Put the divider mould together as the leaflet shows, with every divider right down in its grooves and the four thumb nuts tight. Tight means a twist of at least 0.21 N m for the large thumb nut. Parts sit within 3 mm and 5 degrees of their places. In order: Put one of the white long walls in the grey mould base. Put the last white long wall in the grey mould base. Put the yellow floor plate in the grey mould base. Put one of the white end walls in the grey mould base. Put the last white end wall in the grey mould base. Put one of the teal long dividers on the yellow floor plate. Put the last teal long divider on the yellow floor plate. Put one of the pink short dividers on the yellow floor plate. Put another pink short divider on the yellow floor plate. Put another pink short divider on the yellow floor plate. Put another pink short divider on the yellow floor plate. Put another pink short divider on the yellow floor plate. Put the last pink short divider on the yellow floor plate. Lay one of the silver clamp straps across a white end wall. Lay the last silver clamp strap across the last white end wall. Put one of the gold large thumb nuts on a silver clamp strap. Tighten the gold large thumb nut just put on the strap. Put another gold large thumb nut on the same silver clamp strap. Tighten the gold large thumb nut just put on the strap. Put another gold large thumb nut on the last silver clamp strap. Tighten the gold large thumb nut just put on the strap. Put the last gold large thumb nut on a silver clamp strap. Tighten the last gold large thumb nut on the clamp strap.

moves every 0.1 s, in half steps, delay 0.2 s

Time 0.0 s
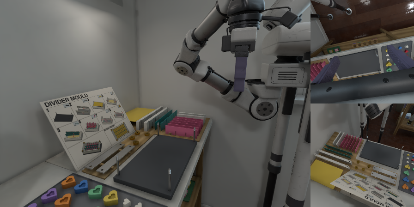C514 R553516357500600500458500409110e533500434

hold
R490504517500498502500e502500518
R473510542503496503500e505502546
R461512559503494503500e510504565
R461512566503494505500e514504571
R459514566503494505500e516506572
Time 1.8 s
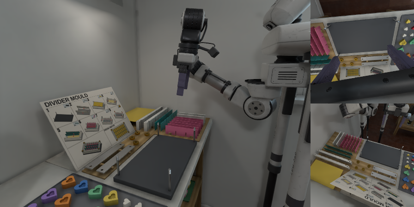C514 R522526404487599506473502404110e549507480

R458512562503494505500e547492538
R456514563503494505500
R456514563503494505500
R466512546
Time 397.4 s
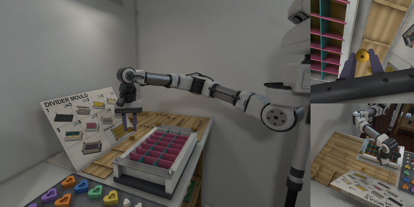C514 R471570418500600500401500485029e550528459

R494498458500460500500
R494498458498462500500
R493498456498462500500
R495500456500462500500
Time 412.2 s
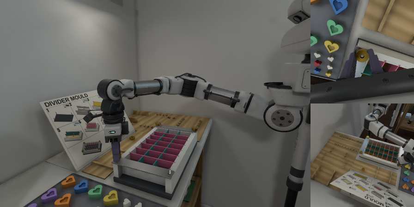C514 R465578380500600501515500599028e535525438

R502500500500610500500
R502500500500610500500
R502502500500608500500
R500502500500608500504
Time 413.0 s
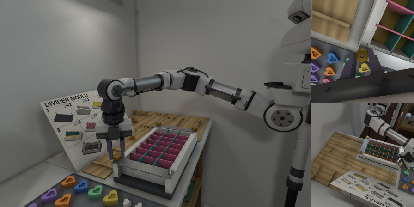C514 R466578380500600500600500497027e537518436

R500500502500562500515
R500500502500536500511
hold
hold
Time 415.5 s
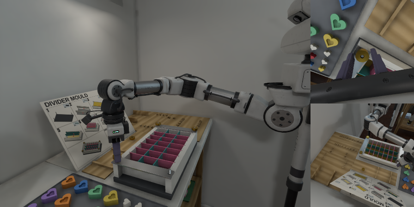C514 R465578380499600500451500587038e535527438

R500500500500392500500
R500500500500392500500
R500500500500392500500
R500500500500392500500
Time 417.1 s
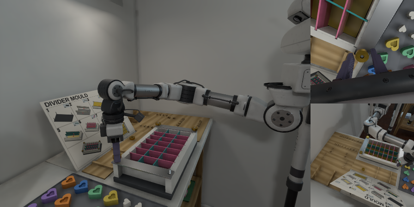C514 R466578380500600499538499408038e533534438

hold
hold
R500500500500500500494
hold
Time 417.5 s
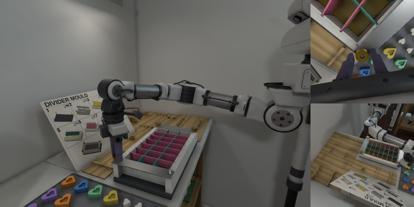C514 R466578380501600499552499414038e533534438

hold
R500500500500502500494
hold
R500500500500500500494
hold
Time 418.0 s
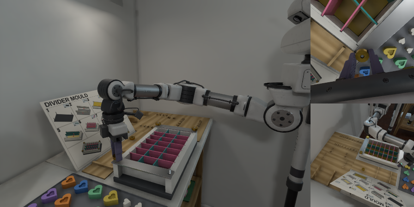C514 R466578380501600499551499414029e533534438

hold
R500500500500504500500
R500500500500520500500
R502500500500544500500
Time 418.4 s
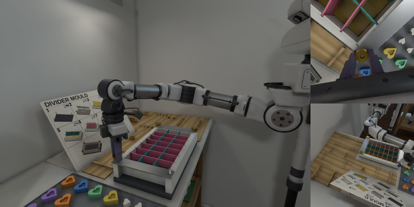C514 R466578380500600499551499414029e533534438

R502500500500572500500e500502500
R502500500500592500500
R502500500500604500500
R502500500500608500500
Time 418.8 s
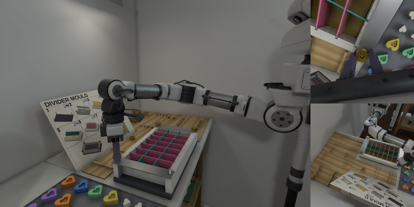C514 R466578380500600499508499400029e534534439

R500500500500608498500
R498500500500608498500
R498500500500608500500
R498500500500608502500
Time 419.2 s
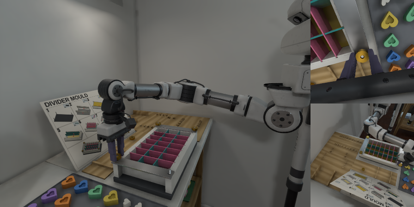C514 R466578380500600499436500423027e534532438

R499500502500610500494
R500500502500610500500
R500500502500608500500e500496502
R500500502500608500500
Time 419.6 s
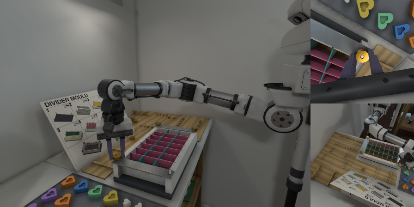C514 R466578379499600499401499490027e534530438

R500500502500608500500
R500500500500608500500
R502500500500608500500
R502500501500608500500
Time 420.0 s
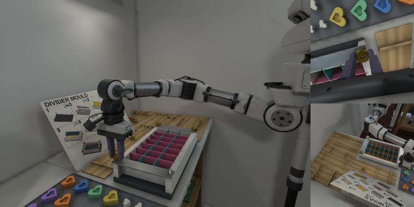C514 R465578380499600500421499562027e534529438

R502500501500608498500
R502502501500608498500
R502500501500608500500
R502500500500608500500
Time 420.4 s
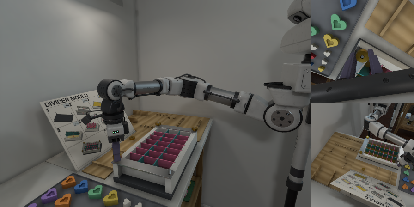C514 R465578380499600500487500599027e535526438

R504500499500610498500
R504502499500610498500
R503502497498608500500
R501502498498606500500
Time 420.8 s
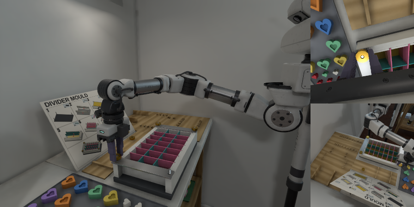C514 R465578381499600501560500580027e536523437

R501502498498608499500
R503500495500608498500
R503502495500608498500e503488495
R501502496500602500500
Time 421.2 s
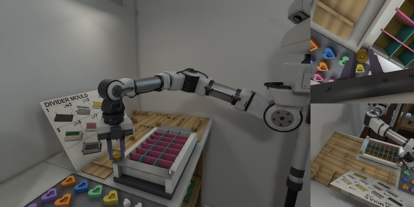C514 R466578381500600501599500516027e536519437

R501500498498584500500
R501500498498562500515
R501500498500534500511
hold
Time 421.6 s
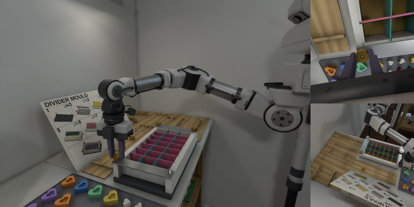C514 R466578381500600500590500456027e537516436

hold
hold
hold
hold
hold
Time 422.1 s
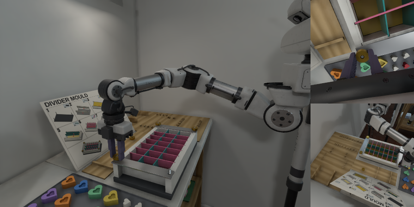C514 R466578381500600501587500451027e537516436

hold
hold
R500500500500480500500
R500500500500456500500
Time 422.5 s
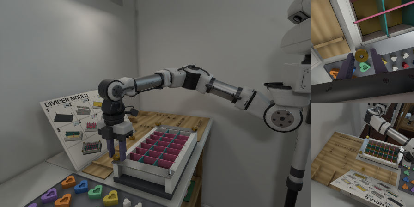C514 R466578380500600501588500452038e537516436

R500500502500426500500
R499500502500406500500
R498502500500396500500
R498502500500394500500
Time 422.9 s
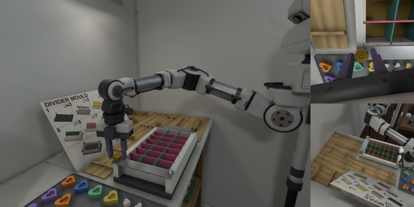C514 R466578380500600500600500497038e537518437

R500500500500392500500
R500500500500392500500
R500500500500392500500
R500500500500392500500
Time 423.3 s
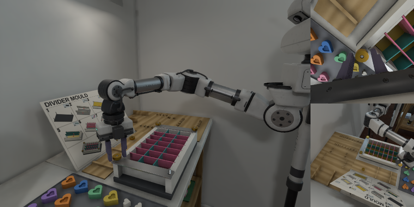C514 R466578380500600500574500567038e536522438

R500500500500392500500
R500498500500392502500
R500500500500392502500
R500500500500392500500
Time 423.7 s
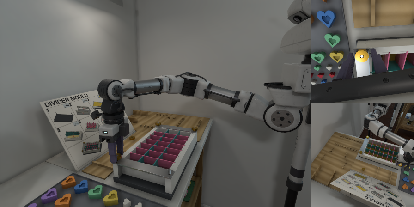C514 R466578380499600500497500600038e535525438

R500500500500392500500
R502500500500392500500
R500500500500392500500
R498500500500392500500
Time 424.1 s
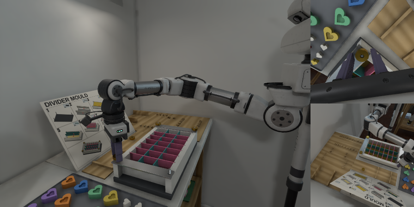C514 R466578380499600499435500576038e535528439

R500500500500390502500
R502500500500390502500
R502500500502392500500
R500502498502392500500
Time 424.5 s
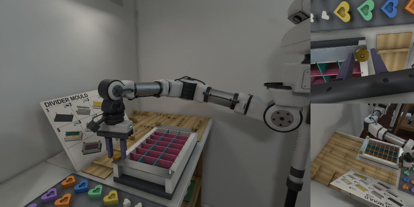C514 R466578380499600499400499499038e535530439

R500502498500392500500
R500500500500392500500
R500498502500392500500
R500500500500392500500
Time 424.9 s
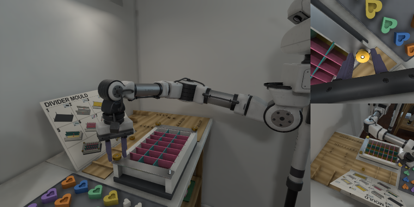C514 R466578380500600499422499437038e534532439

R500502500500392500500
R498502500500392500500
R498500500500394500500
R500500500502398500500
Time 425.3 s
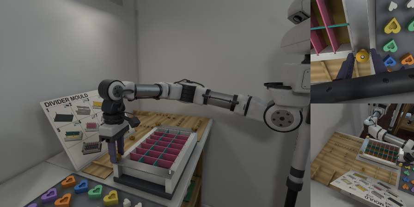C514 R466578380500600499488499401038e534533439

R500500500502414500500
R500500500500438500500
R500498500500466500500e500510502
hold
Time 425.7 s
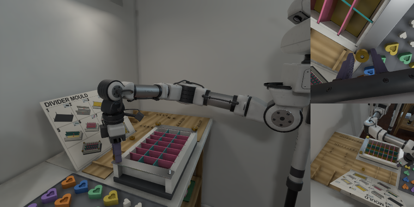C514 R466578380501600500547500412038e533534438

hold
R500502500500500500494
hold
hold
hold
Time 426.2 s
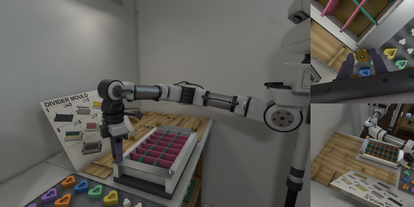C514 R466578380501600500552500415038e533535438

R500500500500502500494
hold
R500500500500500500494
hold
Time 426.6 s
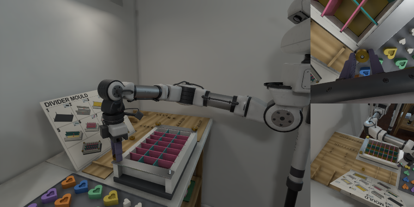C514 R466578380500600500552500414029e533535438

R500500500500504500500
R500500500500520500500
R500500500500544500500
R500500500500572500500
R500500500500592500500
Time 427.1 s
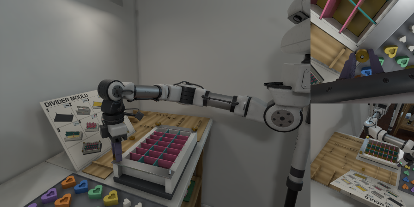C514 R466578380500600500538500408029e533535438

R500500500500604500500
R498500500500608500500
R498500500500608500500
R498500500500608500500
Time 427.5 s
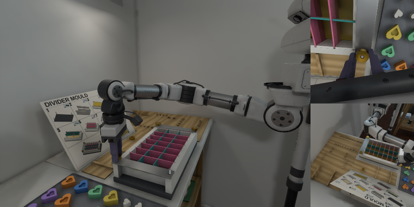C514 R466578380500600500470500405029e533533438

R500500500500608500500
R500500498500608500500
R498500500500608500500
R498500500500608500500
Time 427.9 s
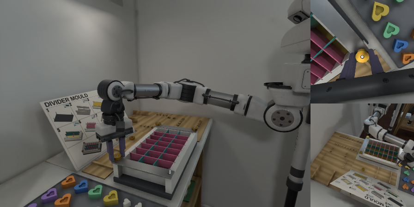C514 R466578380500600499412500453029e534532438

R500500500500610500500
R500500500500610500500
R500498500500608500500e502496500
R500498500500608500500
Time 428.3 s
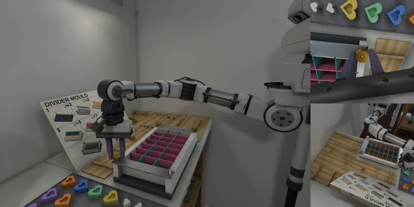C514 R465578380500600499404500528029e534529438

R500498500500608500500
R502498500500608500500
R502498500500608500500
R502498501500608500500
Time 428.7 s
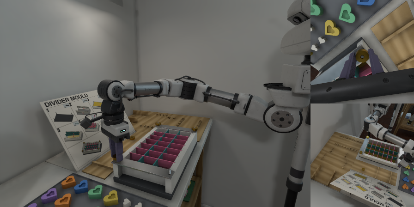C514 R465578380499600500459500591029e535528438

R502498501500608500500
R502498501500608498500
R500498500500608498500
R500498500500608500500
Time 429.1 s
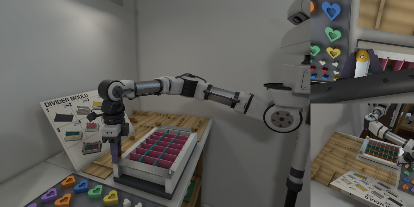C514 R465578380499600500525500597029e535525438

R500498500500610500500
R500498500500610500500
R500498500500608500500
R500500500500608500504e501488496
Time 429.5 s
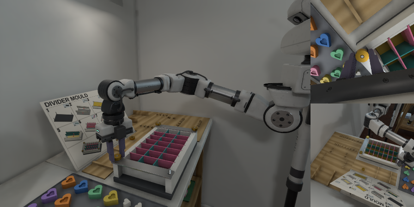C514 R466578380500600500590500543028e536522437

R500500500500608500504
R500498500500602500500
R500498500500584500500
R500498500500562500515
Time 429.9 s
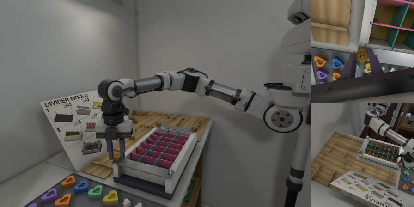C514 R466578380500600500598500479027e537519436

R500498500500534500511
hold
R500498500500502500500
hold
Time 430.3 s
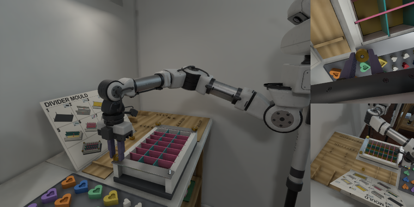C514 R466578380500600500588500452041e537517436

hold
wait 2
R500502500500478500500
R500502500500454500500
R500500500500428500500
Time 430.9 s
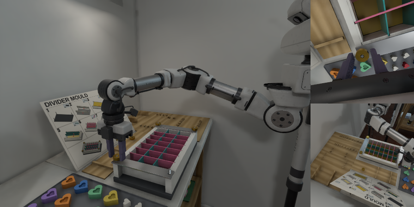C514 R466578380500600500588500453038e537517436

R500500500500408500500
R500500500500396500500
R500500500500392500500
R500500500500390500500
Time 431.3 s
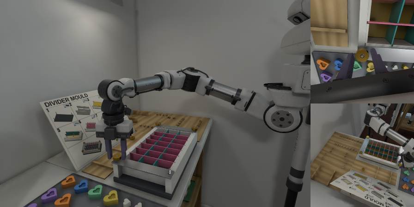C514 R466578380500600500600500506038e536520437

R500500500500390500500
R500500500500392500500
R500500500500392500500
R500502500500390502500
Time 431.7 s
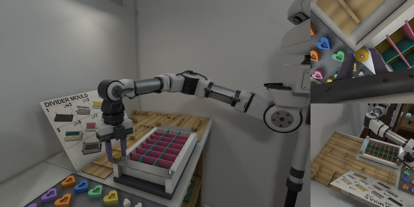C514 R466578380500600500567500574038e536524438

R500500500500390502500
R500500500500392500500
R498500500500392500500
R498500500500392500500
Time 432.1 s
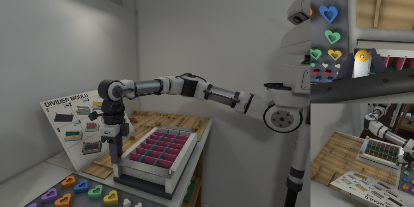C514 R466578380499600500495500600038e535526438

R500502500500390500500
R500502500500390500500
R500502500500392502500
R500500500500392502500
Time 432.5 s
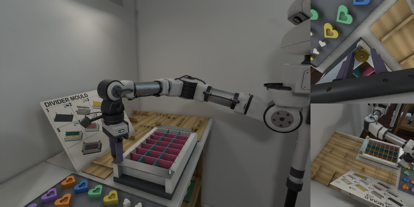C514 R465578380500600499427500568038e534529438

R500500500500392500500
R500500500502390500500
R500500498500390500500
R501500498500392500500
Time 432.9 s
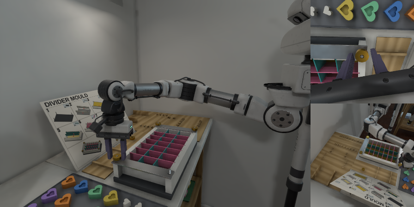C514 R465578380500600499400500498038e534531438

R500500500500392500500
R500498500500390500500
R500498502500390500500
R500500502500392500500
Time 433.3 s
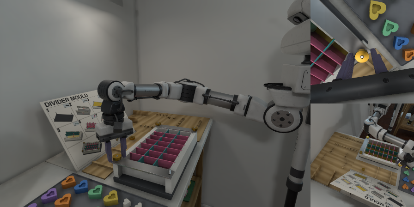C514 R466578380500600499430499428038e534533438

R500502500500392500500
R500500500500392502500
R500500500500396502500
R500500500502416500500
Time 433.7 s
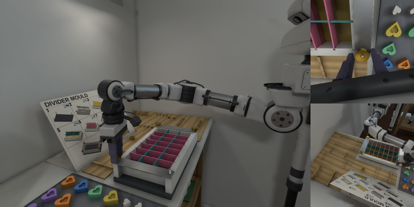C514 R466578380500600499501499400038e534534438

R500500500502438500500
R500500500500466500500
hold
hold
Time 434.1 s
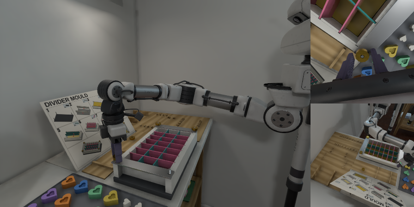C514 R466578380500600500554500416038e533535438

R500500500500500500492
hold
hold
hold
R500500500500500500492
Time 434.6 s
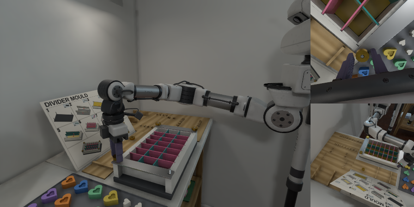C514 R466578380500600500555500416031e533535438

hold
R500500500500504500500
R500500500500522500500
R500500500500546500492
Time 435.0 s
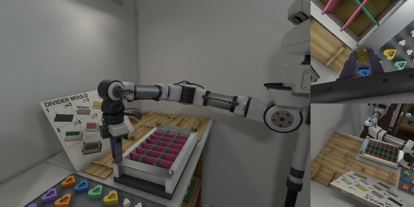C514 R466578380500600500554499416029e533535438

R500500500500576500500
R500500500500598500500e500500500
R500500500500610500500
R498500500500614500500
